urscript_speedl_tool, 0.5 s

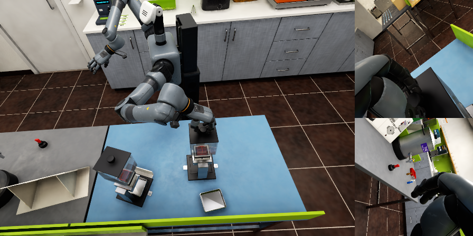R -566 690 991, -58 80 14, -50 -22 -84, 86, tips 16 -4 124, 28 98 125, 6 98 124, -17 98 121. L 64 601 407, 4 100 0, -100 4 -4, 19, tips 17 -27 123, 25 -63 125, 6 -62 125, -13 -55 121. Base. Camera 1707, -5 78 62, 100 7 0

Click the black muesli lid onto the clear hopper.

speedl(in_tool([0.000, 0.000, 0.000, 0.00, 0.00, 0.00]), a=5) # right
rq_move(27) # right
set_thumb([0.000, 0.000, 0.000]) # right
set_index([0.000, 0.000, 0.000]) # right
set_middle([0.000, 0.000, 0.000]) # right
set_ring([0.000, 0.000, 0.000]) # right
speedl(in_tool([-0.001, -0.004, -0.014, 0.00, 0.00, 0.00]), a=5) # left
rq_move(182) # left
set_thumb([-0.003, 0.039, 0.007]) # left
set_index([0.002, -0.030, 0.006]) # left
set_middle([0.000, -0.021, 0.003]) # left
set_ring([-0.001, -0.013, 0.000]) # left
set_base([0.000, 0.000, 0.000])
